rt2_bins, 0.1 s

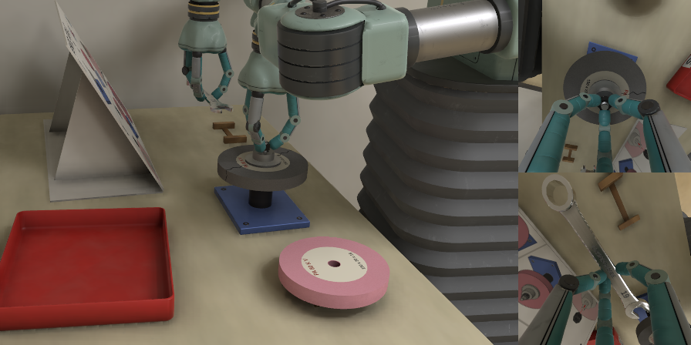R 488 -272 123, 0 0 -100, -64 77 0, 9, tips 0 -5 145, 24 12 146, -5 3 145. L 406 -4 126, 0 0 -100, 56 83 0, 14, tips 0 15 146, 13 -7 146, -13 -8 145. Base. Camera 590 954 493, -17 -90 -40, -99 16 6

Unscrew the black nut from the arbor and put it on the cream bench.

0 128 128 128 128 128 128 228 128 128 128 128 128 128 128 128 128 128 129 128 129 127 135 255 128 128 128 128 128 128 128 128 128 128 128 128
